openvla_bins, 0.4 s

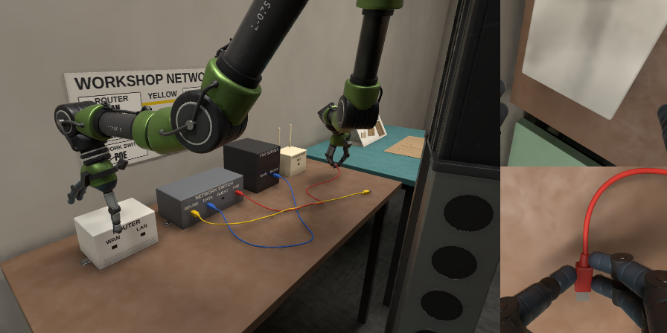R 381 -12 1320, -5 93 38, -96 6 -27, 10, tips 0 -14 145, 12 13 146, -12 13 146. L -384 113 742, -31 83 47, 84 47 -27, 126, tips 0 75 145, 12 -74 147, -12 -74 147. Base. Camera 514, 0 -94 -35

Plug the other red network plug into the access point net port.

99 131 126 128 80 111 0 128 128 128 128 128 128 128 128 128 128 128 128 128 128 128 255 128 128 128 128 128 128 128 128 128 128 128 128
